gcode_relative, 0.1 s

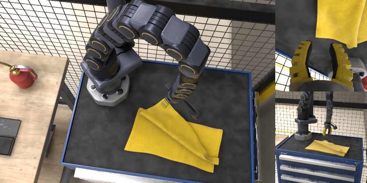R 208 131 86, -15 1 -99, -1 -100 -1, 33. Camera 390 -151 954, -30 22 -93, 60 80 0

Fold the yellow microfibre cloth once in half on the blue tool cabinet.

G91 G1 X-1.5 Y0.2 Z-0.1 A0.0 B0.2 C-0.2 S31.7
